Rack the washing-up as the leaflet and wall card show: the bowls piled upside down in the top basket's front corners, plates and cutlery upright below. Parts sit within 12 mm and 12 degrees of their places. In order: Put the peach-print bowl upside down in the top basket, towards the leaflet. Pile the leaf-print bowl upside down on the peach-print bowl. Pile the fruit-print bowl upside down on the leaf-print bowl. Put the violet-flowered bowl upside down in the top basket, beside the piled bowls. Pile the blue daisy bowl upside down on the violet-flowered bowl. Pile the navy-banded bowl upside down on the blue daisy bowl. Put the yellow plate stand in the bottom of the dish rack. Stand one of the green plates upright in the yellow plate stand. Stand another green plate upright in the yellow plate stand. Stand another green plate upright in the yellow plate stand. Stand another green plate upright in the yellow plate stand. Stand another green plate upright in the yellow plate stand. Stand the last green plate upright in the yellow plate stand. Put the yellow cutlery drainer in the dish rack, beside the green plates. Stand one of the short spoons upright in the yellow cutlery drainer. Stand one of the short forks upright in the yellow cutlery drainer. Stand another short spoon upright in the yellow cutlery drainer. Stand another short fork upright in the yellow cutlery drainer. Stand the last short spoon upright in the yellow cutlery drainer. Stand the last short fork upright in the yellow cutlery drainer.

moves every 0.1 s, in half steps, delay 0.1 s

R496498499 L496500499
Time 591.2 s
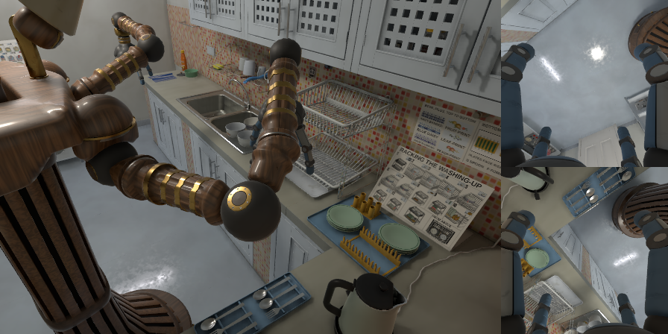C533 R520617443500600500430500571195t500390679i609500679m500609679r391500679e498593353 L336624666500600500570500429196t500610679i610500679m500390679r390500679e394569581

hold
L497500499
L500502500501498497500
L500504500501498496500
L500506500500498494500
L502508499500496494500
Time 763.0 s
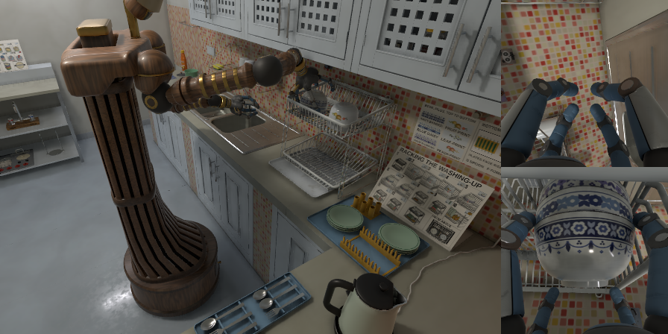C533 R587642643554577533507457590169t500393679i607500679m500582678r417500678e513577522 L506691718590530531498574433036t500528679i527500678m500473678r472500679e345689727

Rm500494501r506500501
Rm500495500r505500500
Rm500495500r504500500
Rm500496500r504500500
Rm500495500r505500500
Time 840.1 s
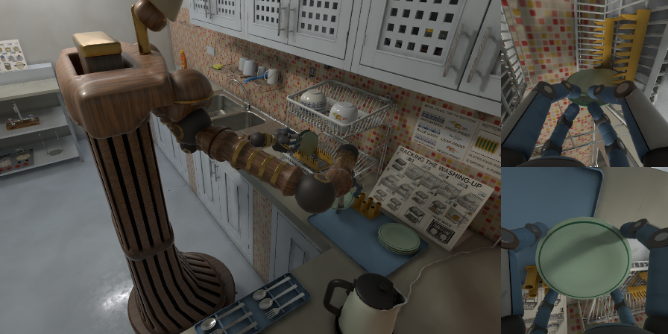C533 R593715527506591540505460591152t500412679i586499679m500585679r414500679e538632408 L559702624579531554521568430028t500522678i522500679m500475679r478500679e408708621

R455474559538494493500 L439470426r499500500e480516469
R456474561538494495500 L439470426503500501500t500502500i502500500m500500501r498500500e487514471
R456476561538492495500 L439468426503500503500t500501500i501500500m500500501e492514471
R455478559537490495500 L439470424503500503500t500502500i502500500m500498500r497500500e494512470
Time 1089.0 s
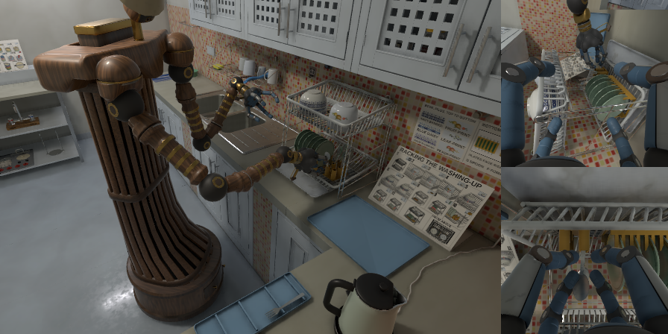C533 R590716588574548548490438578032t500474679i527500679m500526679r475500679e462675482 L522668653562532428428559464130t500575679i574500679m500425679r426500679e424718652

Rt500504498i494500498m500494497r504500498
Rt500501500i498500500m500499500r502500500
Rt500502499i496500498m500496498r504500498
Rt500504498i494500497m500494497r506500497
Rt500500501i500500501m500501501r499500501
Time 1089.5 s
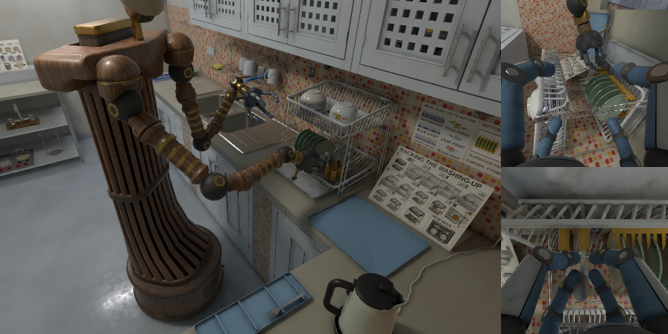C533 R590716588574548548490438578025t500477678i523500678m500522678r478500678e463675482 L522668653562532428428559464130t500575679i574500679m500425679r426500679e424718652

L497496499
Rt500497502
L495496498
hold
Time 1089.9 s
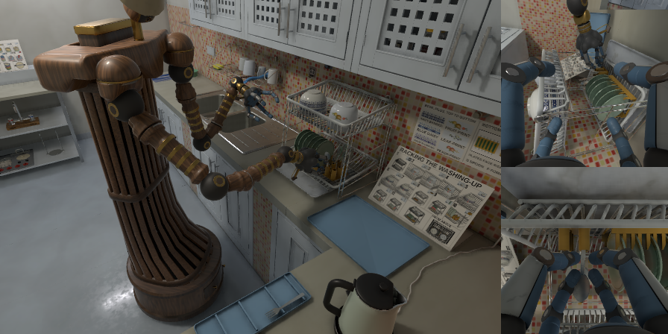C533 R590716588574548548490438578027t500477679i523500679m500523679r476500679e463675482 L522667653562532428428559464130t500575679i574500679m500425679r426500679e424718652

hold
hold
R506502500500490500500
R515504501503482501500
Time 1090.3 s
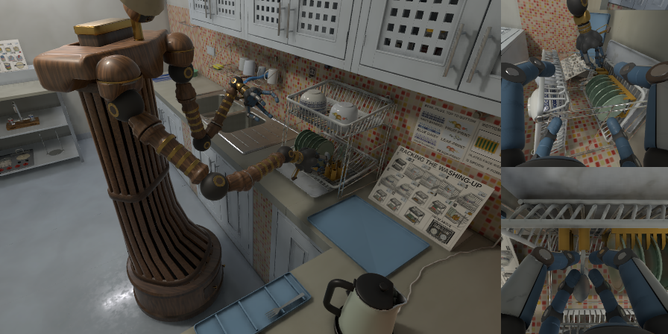C533 R591717588572548550488438577027t500476679i523500679m500523679r476500679e464672482 L521667653562532428428559464130t500575679i574500679m500425679r426500679e424718652

R520502501503480501500
R519500499503482501500
R520496501500490500500
R515494505500496500500
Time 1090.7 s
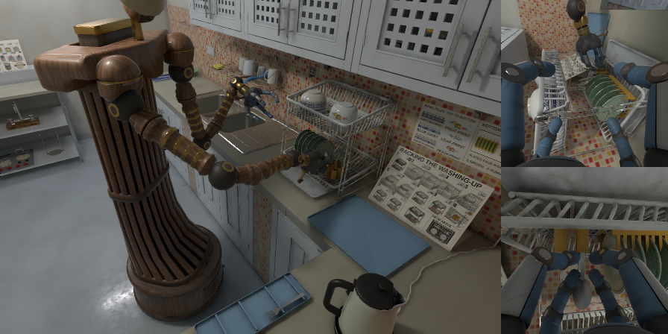C533 R596717589566547558480436574027t500476679i523500679m500523679r476500679e473658481 L522667653562532428428559464130t500575679i574500679m500425679r426500679e424718652

R510498511
R512496510 L497498499
hold
hold
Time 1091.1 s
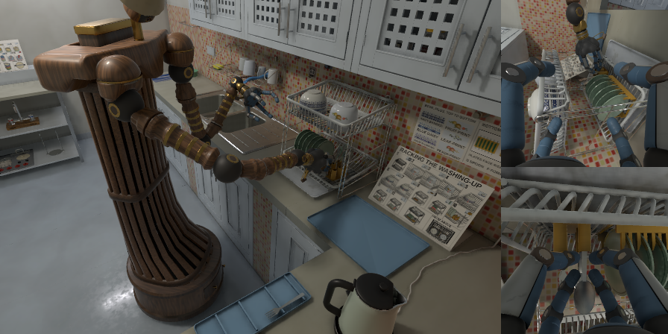C533 R599717591565548559479436574027t500476679i523500679m500523679r476500679e476655484 L522667653562532428428559464130t500575679i574500679m500425679r426500679e424718652

hold
R497500499
R497502499t500503500i497500500m500497500r503500500
Rt500505500i494500500m500495500r505500500
Rt500505500m500494500r505500500
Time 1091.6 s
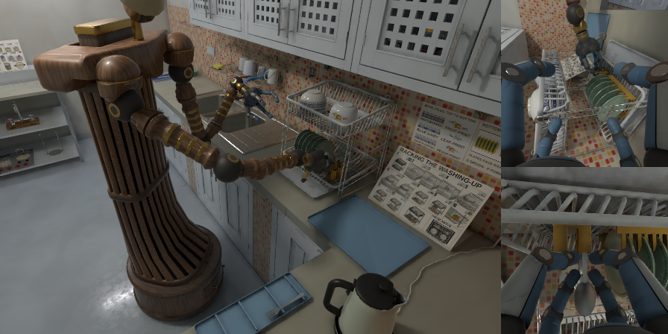C533 R599718591565548559479436574025t500477679i522500679m500522679r477500679e476655484 L521667653562532428428559464130t500575679i574500679m500425679r426500679e424718652

Rt500506500i494500500m500494500r506500500
Rt500505500i494500500m500494500r506500500
Rt500506500i494500500m500494500r506500500
Rt500506500i493500499m500499499r501500499
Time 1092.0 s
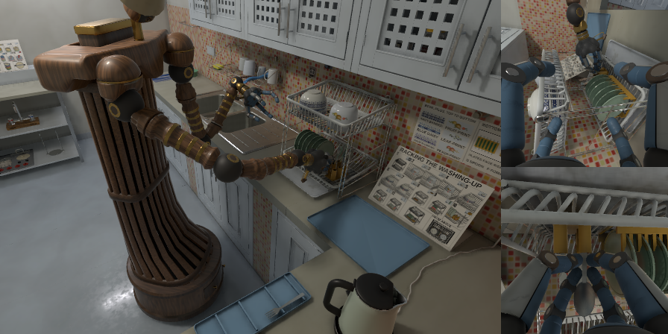C533 R599718591565548559479436574013t500484679i515500680m501517680r482500680e476655484 L521667653562532428428559464130t500575679i574500679m500425679r426500679e424718652

Rt500506499i493500499
Rt500506499i493500499m499500498
Rt500503499i497499499m499496499r503501499
Rt500504498i494498496m499492497r508500497
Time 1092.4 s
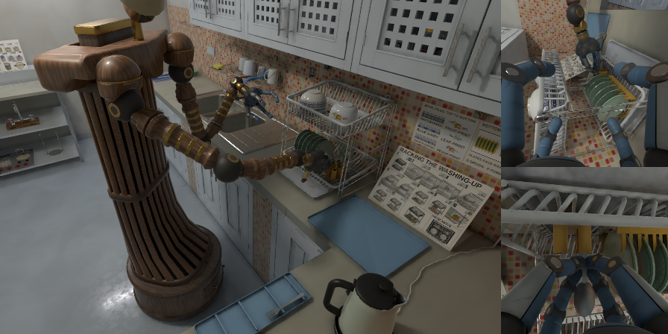C533 R599718591565548559479436574008t500490680i511502680m501517680r483500679e476655484 L522667653562532428428559464130t500575679i574500679m500425679r426500679e424718652

Rt500504497i493498495m499491496r509500496
hold
Rm499492496
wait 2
R497500497
hold
R495498498
hold
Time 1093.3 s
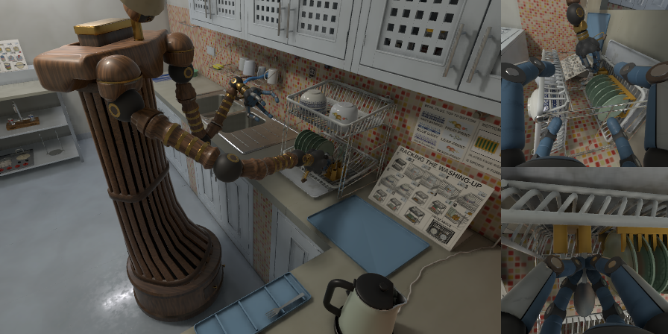C533 R599718591565548559479436574006t500490679i510502679m501516679r484499679e476655484 L521667653562532428428559464130t500575679i574500679m500425679r426500679e424718652

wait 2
Rt500506497i490498494m499489494r510501495
Rt500507496i488498493m499487493r512501494
R497494503497504503500
R498490505493506505500t500507496i488498493m499487493r512502494
R498488505493508505500r511502494
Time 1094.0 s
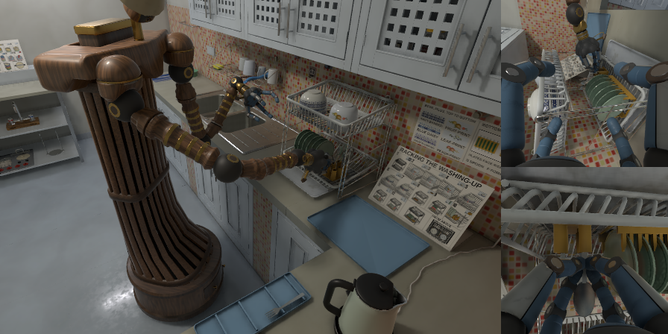C533 R599717591565550557481437576004t500491678i510502679m501515679r486498678e476656485 L522667653562532428428559464130t500575679i574500679m500425679r426500679e424718652

R499486503495508504500
R495480504496508501500
R492474503499508498500
R491470499501510496500
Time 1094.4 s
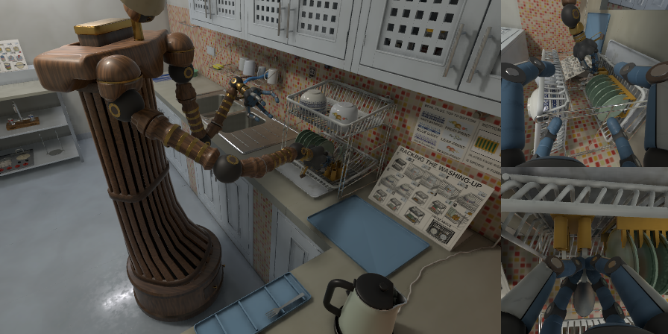C533 R598714592567553551487440579004t500491678i510502679m501515679r486498678e475659486 L522667653562532428428559464130t500575679i574500679m500425679r426500679e424718652

R489468500501510496500
R486466497504508492500
R485466495509508488500
R486464490510508488500
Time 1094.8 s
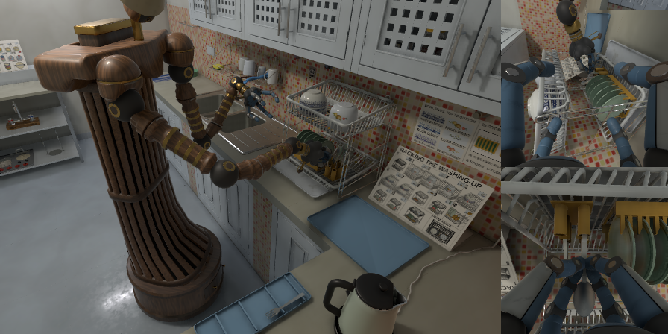C533 R597707592573549548490439579004t500491678i510502679m501515679r486498678e470666484 L522667653562532428428559464130t500575679i574500679m500425679r426500679e424718652

R487464488514506484500
R489464483517504477500
R491464476519502472500
R496464472520502467500
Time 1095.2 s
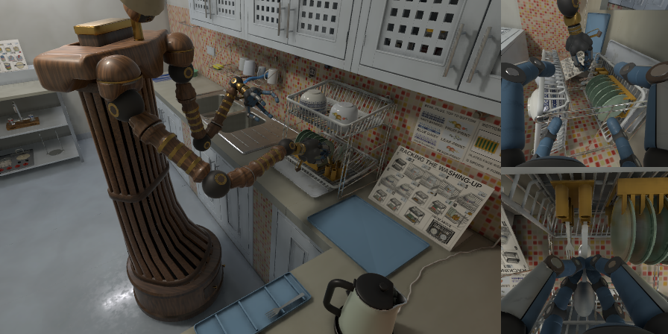C533 R595699589581533549484432572004t500491678i510502679m501515679r486498678e460678483 L521667653562532428428559464130t500575679i574500679m500425679r426500679e424718652

R500468470520500467500
R505470479520500467500
R518466485521500469500
R533468497518500472500
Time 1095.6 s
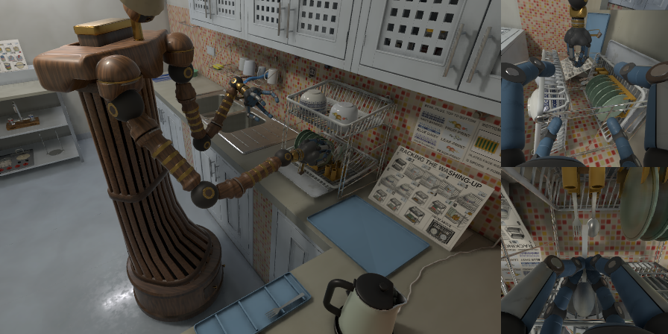C533 R596691584585507552468428562004t500491678i510502679m501515679r486498678e450690489 L521667653562532428428559464130t500575679i574500679m500425679r426500679e424718652

R543470506516502475500
R541482513511502483500
R538492516507502489500
R535494519
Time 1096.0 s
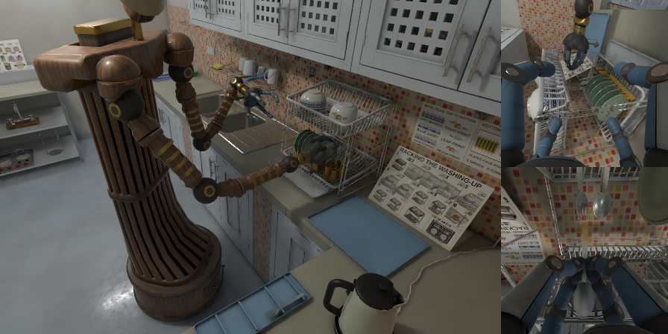C533 R606685585585489552457428555004t500491678i510502679m501515679r486498678e454691503 L522667653562532428428559464130t500575679i574500679m500425679r426500679e424718652

R528496519
R515494512
R501498504
hold
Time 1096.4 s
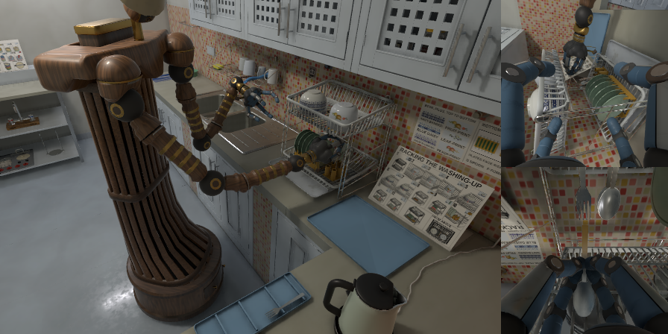C533 R612684589585487551456428554004t500491678i510502679m501515679r486498678e457689508 L522667653562532428428559464130t500575679i574500679m500425679r426500679e424718652

hold
hold
R503504501494498506500
R507510502488498513500
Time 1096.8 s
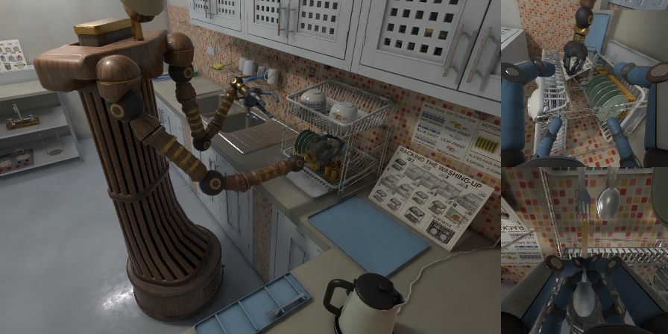C533 R612685589585488551457428555004t500491678i510502679m501515679r486498678e458688507 L521667653562532428428559464130t500575679i574500679m500425679r426500679e424718652

R507508502488498513500
R501508504490498512500
R497504497492498507500
R492500495
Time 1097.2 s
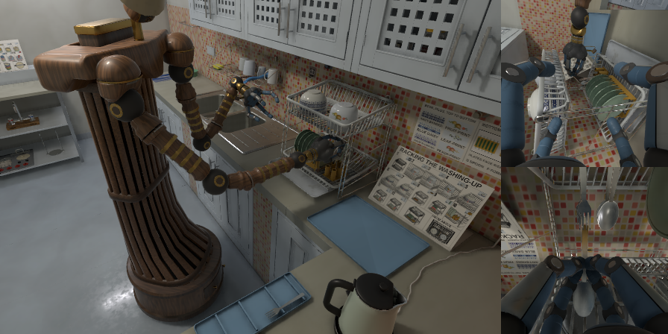C533 R613688590585500553463430560004t500491678i510502679m501515679r486498678e462682501 L522667653562532428428559464130t500575679i574500679m500425679r426500679e424718652

R488500491
R486500490
R483500489
R483498489
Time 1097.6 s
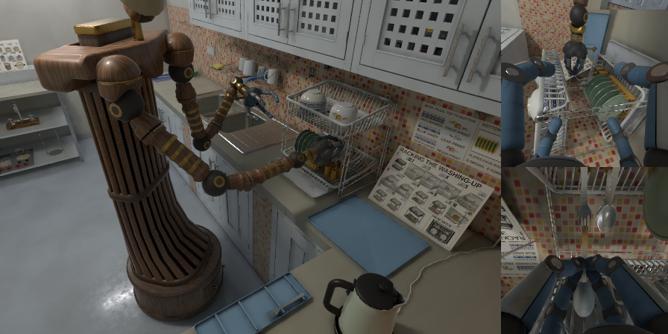C533 R611688588585501553463430561004t500491678i510502679m501515679r486498678e460683497 L521667653562532428428559464130t500575679i574500679m500425679r426500679e424718652

R483496487
R484498485
R484498486
R485496488
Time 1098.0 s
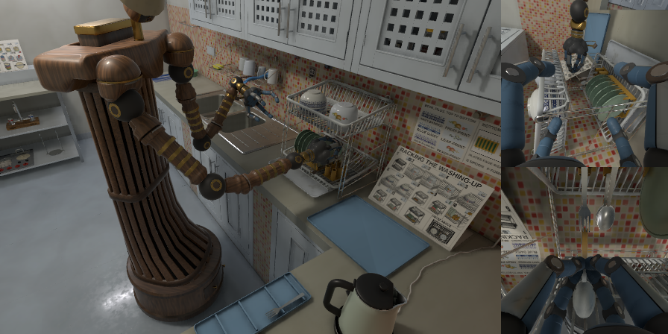C533 R608688585585501553463430561004t500491678i510502679m501515679r486498678e458685494 L521667653562532428428559464130t500575679i574500679m500425679r426500679e424718652

R487496492
R491498493
R494498494
R492496496
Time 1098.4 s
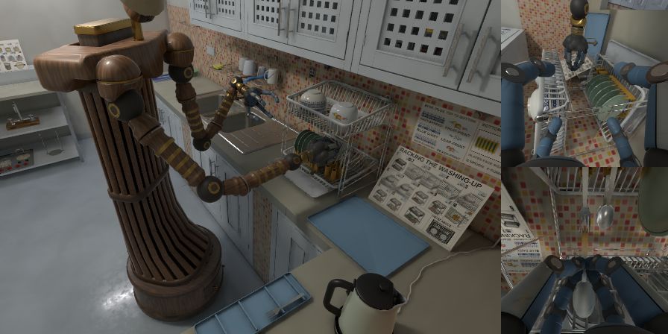C533 R606688584585501553463430561004t500491678i510502679m501515679r486498678e457686492 L521667653562532428428559464130t500575679i574500679m500425679r426500679e424718652

hold
hold
hold
R497498497
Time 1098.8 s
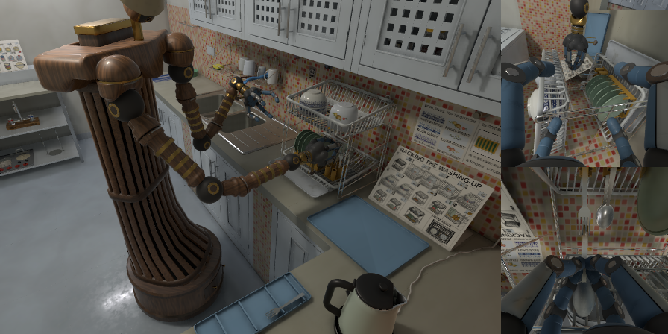C533 R605688583585501553463430561004t500491678i510502679m501515679r486498678e456686492 L521667653562532428428559464130t500575679i574500679m500425679r426500679e424718652

R495498498
R494498496
R494498496
hold
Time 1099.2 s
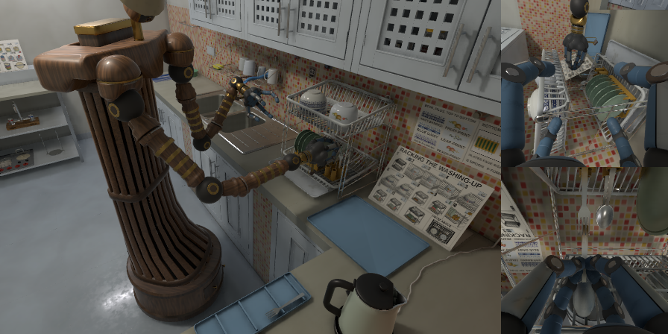C533 R605688583585501553463430561004t500491678i510502679m501515679r486498678e456686491 L522667653562532428428559464130t500575679i574500679m500425679r426500679e424718652

hold
R500498500
R505494502
R512486509508504497500
